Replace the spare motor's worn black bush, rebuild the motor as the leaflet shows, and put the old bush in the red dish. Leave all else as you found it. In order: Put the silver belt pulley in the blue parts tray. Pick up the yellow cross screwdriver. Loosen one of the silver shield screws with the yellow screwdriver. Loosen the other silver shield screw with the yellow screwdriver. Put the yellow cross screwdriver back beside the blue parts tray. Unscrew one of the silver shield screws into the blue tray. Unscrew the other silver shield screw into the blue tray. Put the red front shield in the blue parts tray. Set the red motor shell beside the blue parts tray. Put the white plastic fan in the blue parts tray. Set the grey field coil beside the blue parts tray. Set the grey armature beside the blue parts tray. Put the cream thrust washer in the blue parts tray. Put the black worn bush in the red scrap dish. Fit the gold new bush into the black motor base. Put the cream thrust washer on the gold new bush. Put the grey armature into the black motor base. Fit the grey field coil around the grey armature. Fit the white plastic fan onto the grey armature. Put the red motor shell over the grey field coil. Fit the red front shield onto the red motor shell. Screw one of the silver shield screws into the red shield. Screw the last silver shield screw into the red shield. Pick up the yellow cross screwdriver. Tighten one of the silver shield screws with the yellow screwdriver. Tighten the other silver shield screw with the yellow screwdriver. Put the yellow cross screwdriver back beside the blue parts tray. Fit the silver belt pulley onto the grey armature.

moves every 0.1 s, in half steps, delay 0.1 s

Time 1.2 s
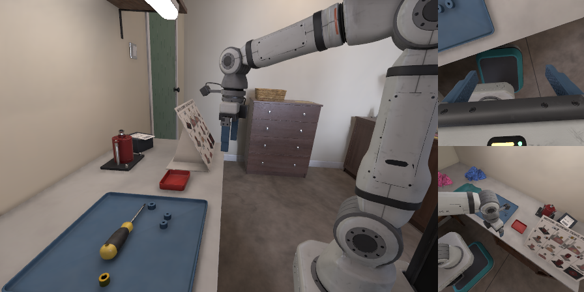C519 R511549397500600501527499596110e583472342

hold
R500496500
R500488500e500488500
R500476500e500474500
R500464500e500460500
R500454500e500456500
R500444500e502454499
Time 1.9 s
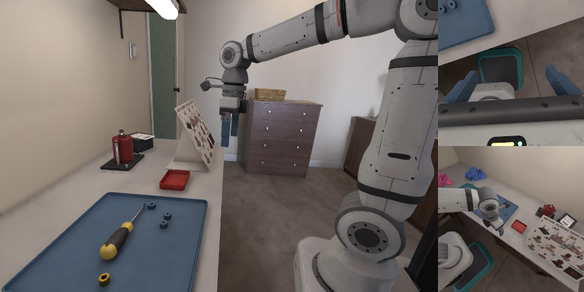C519 R511543397500600501527499596110e583465342

R500444500e502456499
R500450500e502456499
R500456500e500456500
R500458500e500456500
R500458500e500456500
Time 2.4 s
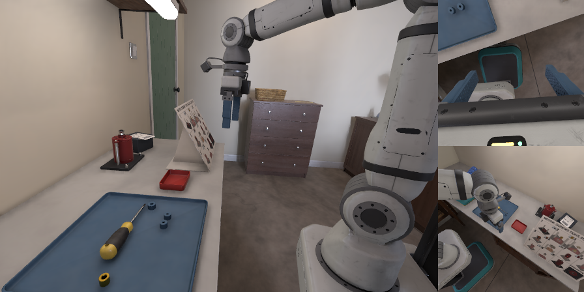C519 R511530397500600501527499596110e583454342

R500456500e500456500
R500454500e500456500
R500458500e500456500
R500456500e500456500
R500458500e500456500
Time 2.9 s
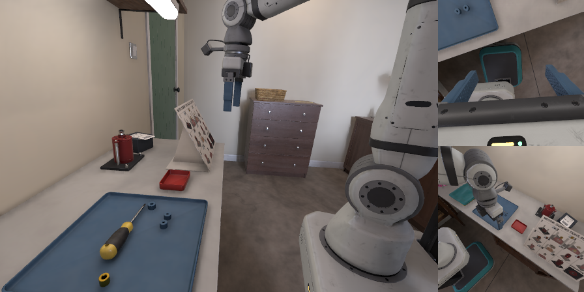C519 R511519397500600501527499596110e583443342

R500456500e500456500
R500458500e500456500
R500456500e500456500
R500458500e500456500
R500464500e498456501
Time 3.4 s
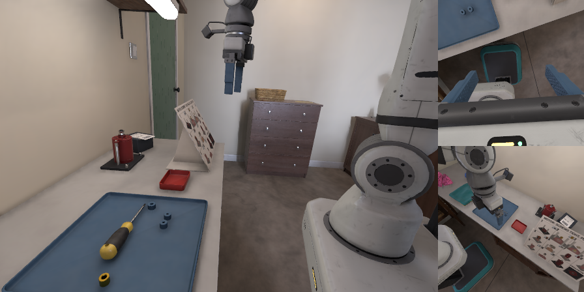C519 R511508397500600501527499596110e583432342

R500476500e498464501
hold
hold
hold
hold
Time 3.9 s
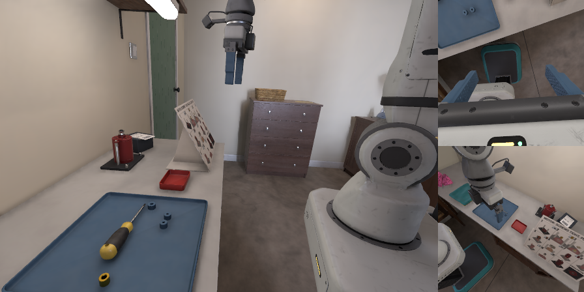C519 R511504397500600501527499596110e583427342

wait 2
B500500496
B500500488
B500500476
B500500461
R501500502 B500500448
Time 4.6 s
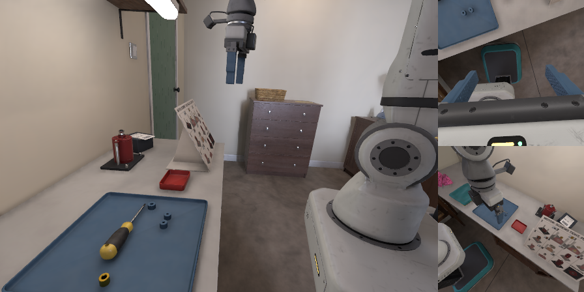C519 R513504400500600501530499595110e583427343

B500500436
B500500424
R501498502 B500499411
B500499400
R501500501 B500499391
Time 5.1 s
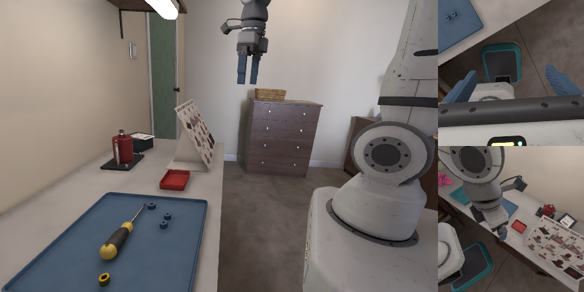C519 R526503415500600501547499589110e584427345

R500500500500502500500 B500499384
R502500501 B501498379
B500498378
B500498376
B501496376
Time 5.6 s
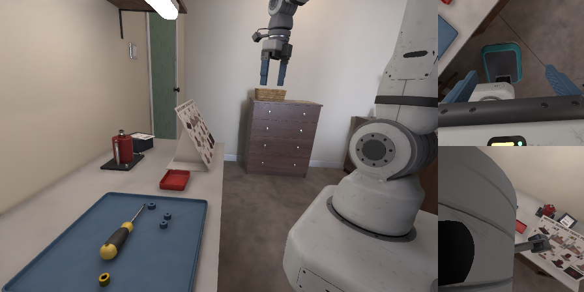C519 R551503431500600501571499571110e587427349

B500496376
B498498378
B499496384
B501492397
B498495409
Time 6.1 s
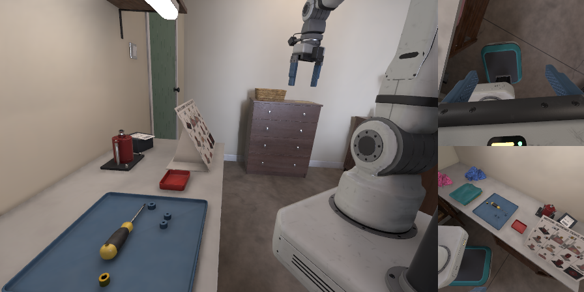C519 R582504444500600500589500546110e590427352

B497496417
R497494492 B500492431
B499493443
R496500500 B497495455
B497493466
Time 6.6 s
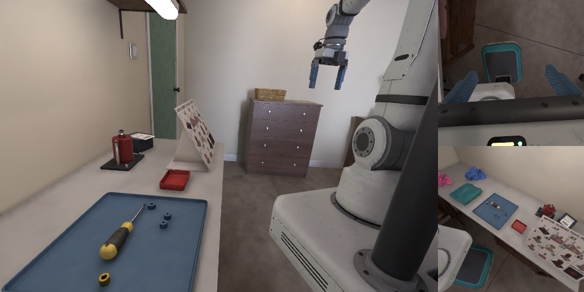C519 R599503443501600500596499529110e592427353

R502502504500498500500 B497492478
hold
R494498496
hold
hold
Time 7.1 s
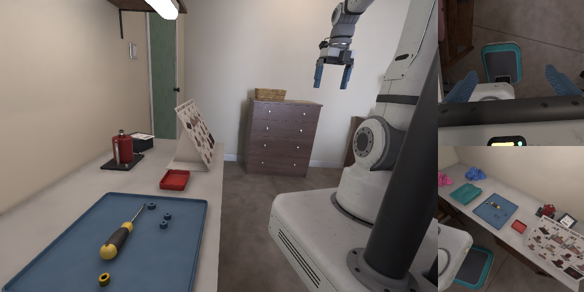C519 R602504444501600500596499527110e593427353

hold
B500500500 E501500
E514503
E541509
E577518
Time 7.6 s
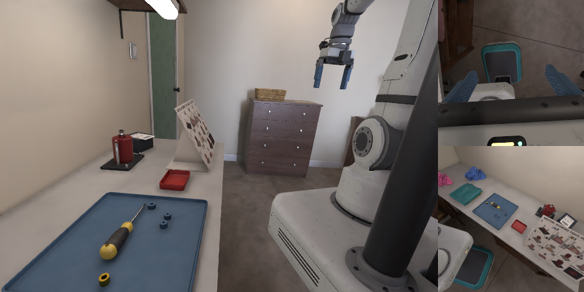C519 R602504444501600500596499527110e593427354

E607525
E623528
E619527
E596522
E560514
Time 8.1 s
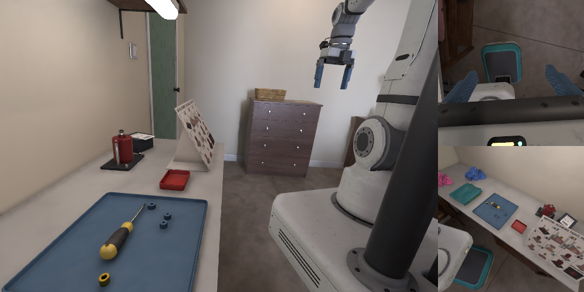C519 R603504444501600500596499527110e593427353

hold
hold
hold
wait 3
E500503
E500521
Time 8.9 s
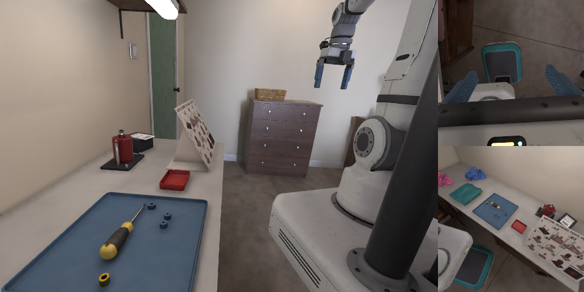C519 R603504444501600500596499527110e593427353

E500551
E500582
E500601
E500598
E500573
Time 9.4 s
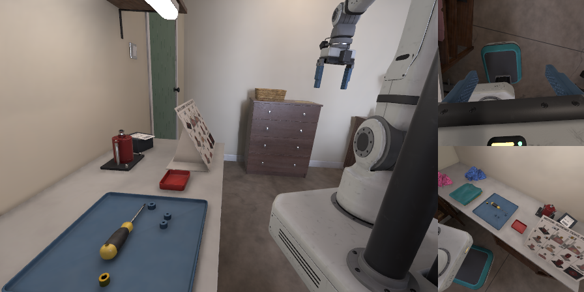C519 R603504444501600500596499527110e593427353

hold
hold
hold
hold
hold
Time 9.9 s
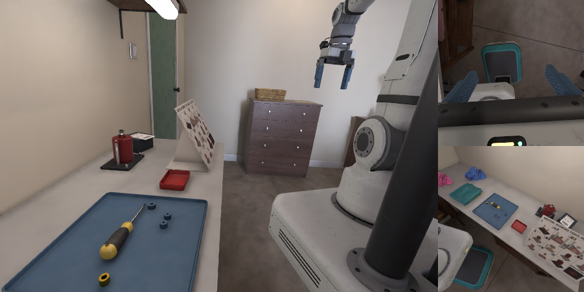C519 R603504444501600500596499527110e593427353

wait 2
B502500501
B508500501
B515500501
B523500501
B530500501
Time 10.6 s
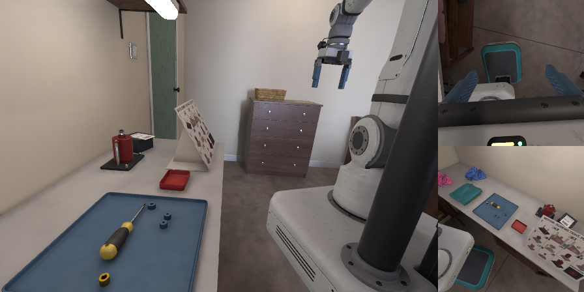C519 R601504449501600501596499527110e591427359

B537500501
B543500501
B549500502
B553500502
B555500502
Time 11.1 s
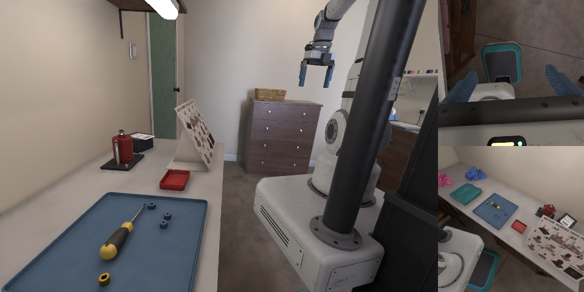C519 R595504471501600501596499527110e585427380

B556500502
B556501502
B555501503
B553501503
B550501503
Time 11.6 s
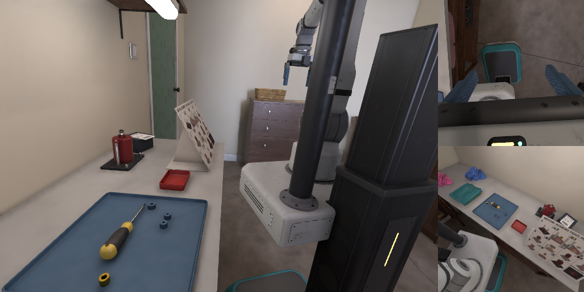C519 R587504497501600500596499527110e578427407

B545501503
B539501503
B532501503
B525501503
B517501503
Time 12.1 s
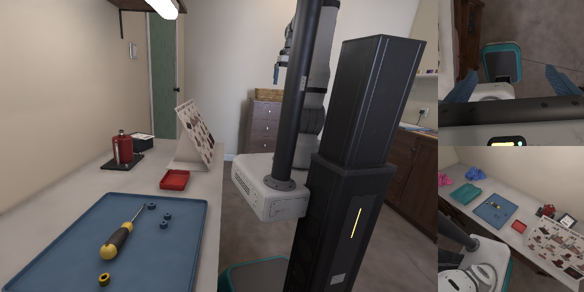C519 R582504515501600500596499527110e573427425

B509501503
B503501505
B500501508
B499501514
B499501517
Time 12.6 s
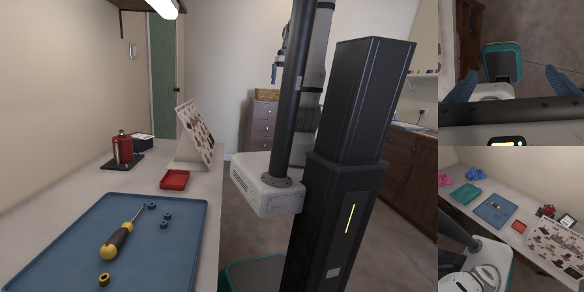C519 R581504518501600500596499528110e572427427

B500501519
B500501518
hold
hold
hold
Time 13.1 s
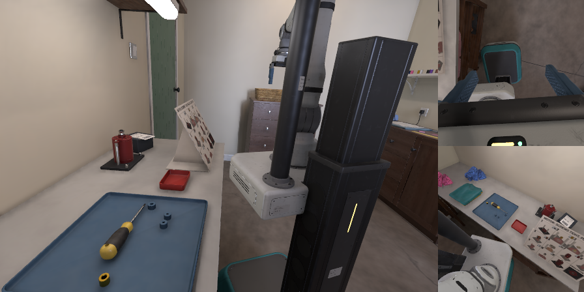C519 R577504518501600500595499531110e571427427

hold
hold
B500500500
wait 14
E501495
E505474
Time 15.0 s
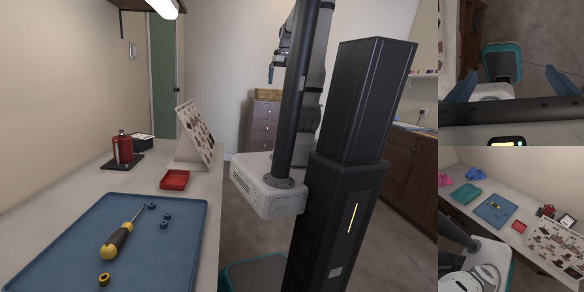C519 R577504518501600500595499531110e571427427

E510444
E514418
E515411
E512428
hold
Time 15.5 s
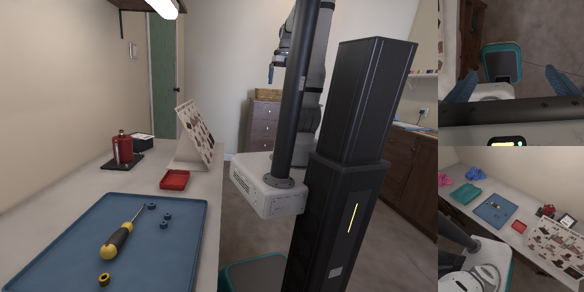C519 R577504518501600500595499531110e571427427

hold
hold
hold
hold
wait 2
B497500500
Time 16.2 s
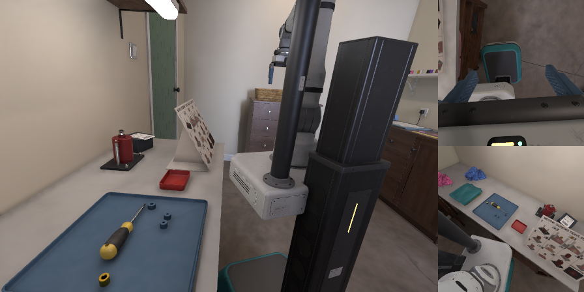C519 R577504518501600500595499531110e571427427

B488500500
B475500500
B464500500
B457500500
B455500501
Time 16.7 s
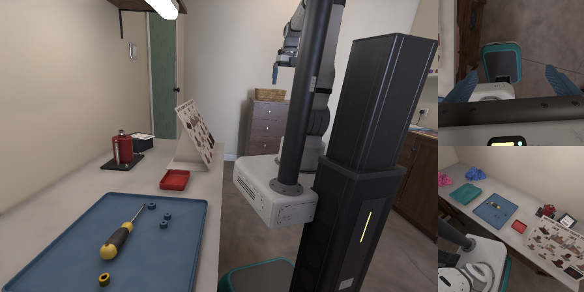C519 R582504505501600500595499531110e576427414

B457500501
B464500501
B474500501
hold
B496500506
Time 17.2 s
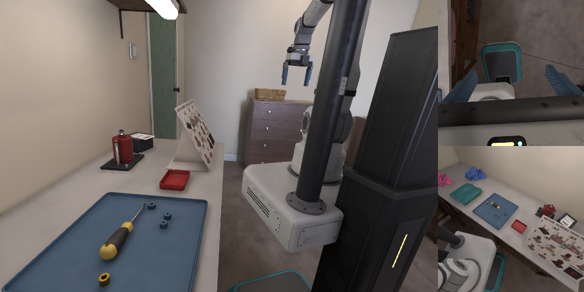C519 R587503490501600501595499531110e580427400

B499500516
B499500530
R500498497 B500500544
B501501558
B501500571
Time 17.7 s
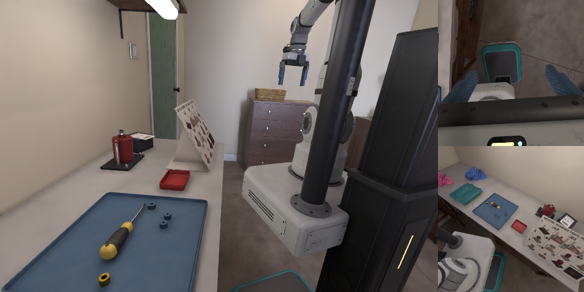C519 R579504490501600500593499538110e580427399

R499500499 B502500584
B502501595
B501501606
R500500500 B500500615
B500503618
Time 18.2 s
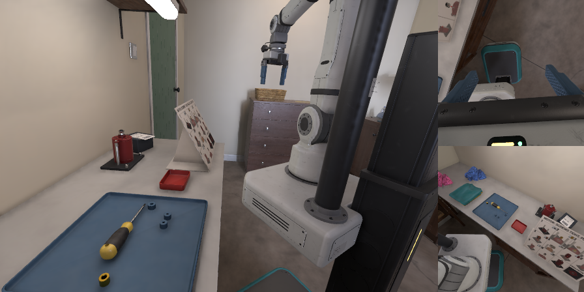C519 R556504486500600501582499558110e577427398

R497500499500498500500 B501505620
B498501618
R511498500 B499503617
B504509603
B501504589
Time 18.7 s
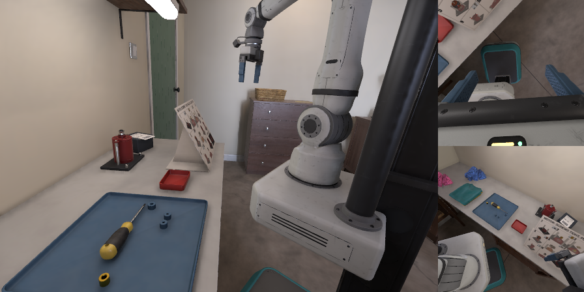C519 R522504470501600501558499582110e572427394

B499501578
R517496503 B501506569
B499505559
R500502502500502500500 B497503548
R516496507 B498505537
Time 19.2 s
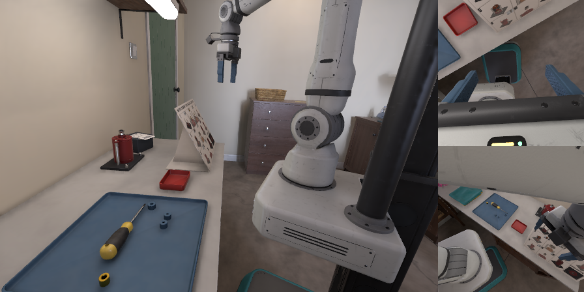C519 R509503459500600501542499591110e571427393

B499506525
B502505514
R508498506 B510505508
B516505502
B515504494
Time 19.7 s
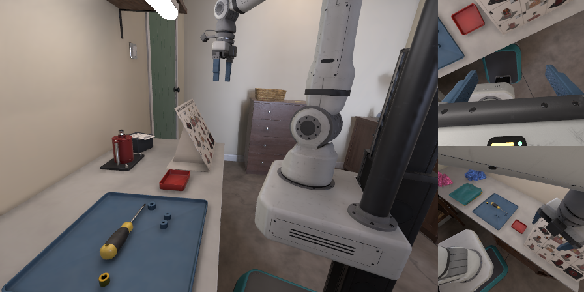C519 R500504455500600501537499593110e566427393

hold
hold
R504498496
hold
hold
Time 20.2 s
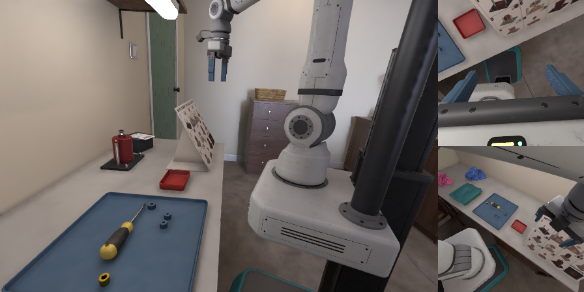C519 R499504457500600501538499593110e564427394

hold
hold
hold
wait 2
B500500500
E488501
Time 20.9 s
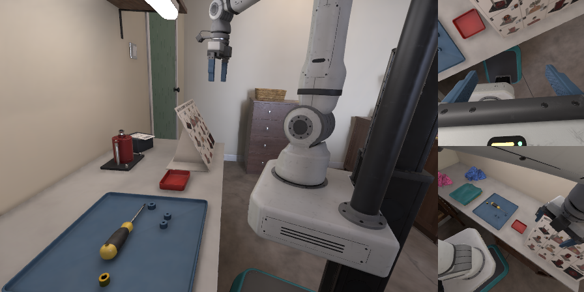C519 R499504457500600501538499593110e564427394

E463502
E435503
E419504
E426504
E451503
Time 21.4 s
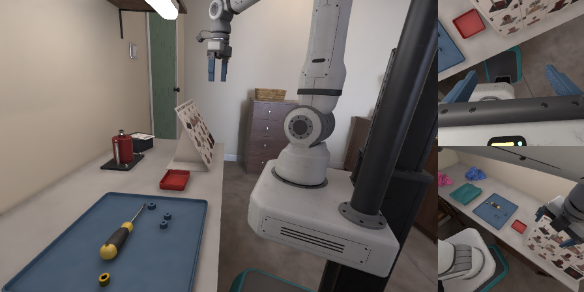C519 R499504457500600501538499593110e564427394

hold
hold
hold
hold
hold
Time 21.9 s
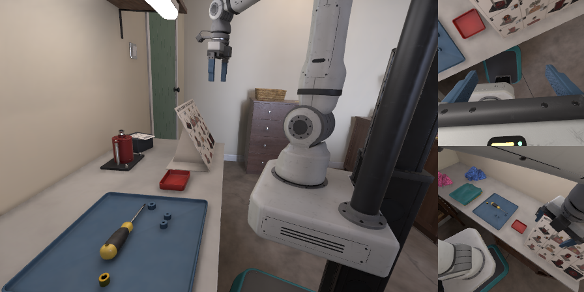C519 R499504457500600501538499593110e564427394

hold
R497506491500498500460
R495514480500494500460
R491524467500490500460
R485530459500486500460
R480538443500482500460
R477544434500480500463
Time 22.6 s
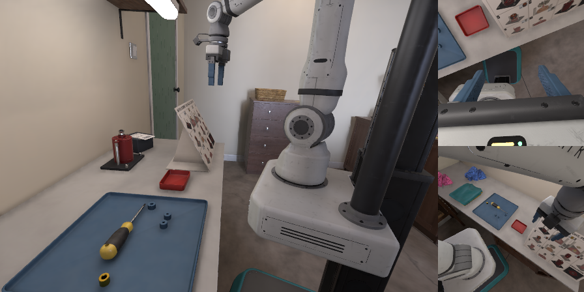C519 R496509450500600501530499595078e566427392

R474550426500478500500
R472552427498476501500
R465552430498476501500
R456550435498474501500
R443546446500470500500
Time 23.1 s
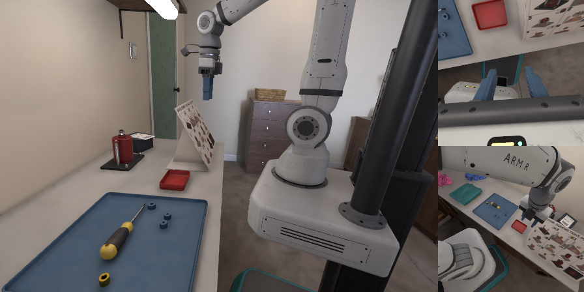C519 R489522432500600501511499599045e564427393

R435540455500468500500
R425530467498466501500
R418522478498464501500
R409518490499464503500
R406514497499464503500
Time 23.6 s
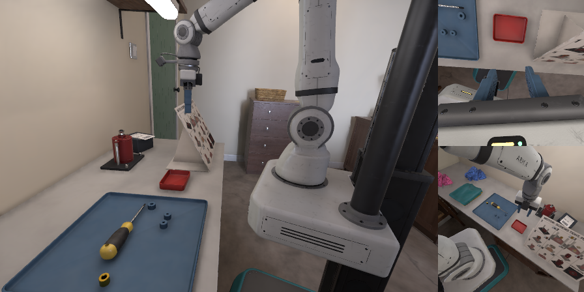C519 R471530423500600501481499598045e547429398

R405512502501464502500
R404510504500466500500
R405510506500466500500
R407510512500464500500
R409512519501464502500
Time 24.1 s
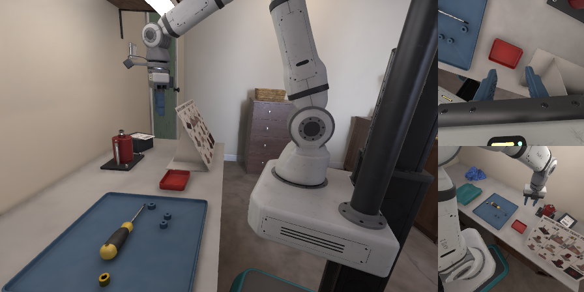C519 R446533424500600501452500588045e525436403

R410514528499464503500
R416518538499468503500
R419520548501474502500
R426522554501476502500
R430524559500476500500
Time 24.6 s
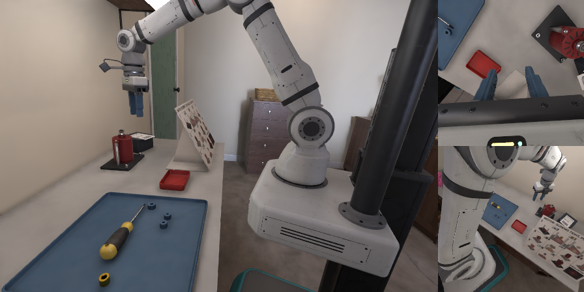C519 R424537433500600500430499571045e507448409

R435524568500476500500
R438524571501478502500
R443522567501478502500
R447520561501480502500
R453518553501482502500
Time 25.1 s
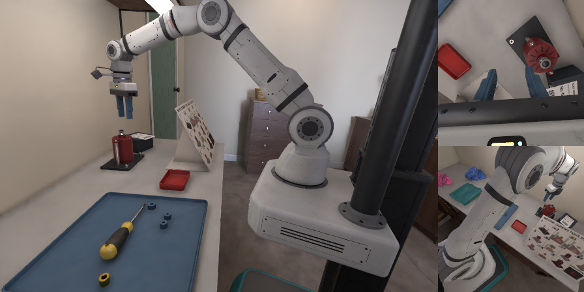C519 R408543450500600500417500555045e492465419

R459516546501486502500
R466512537500488500500
R471510532502490499500
R479506524502492499500
R487504517501494502500
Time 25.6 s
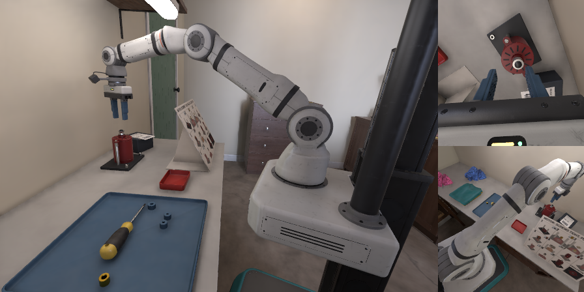C519 R399547460500600500411500545045e484479425

hold
R499500503
hold
hold
hold
R500508500
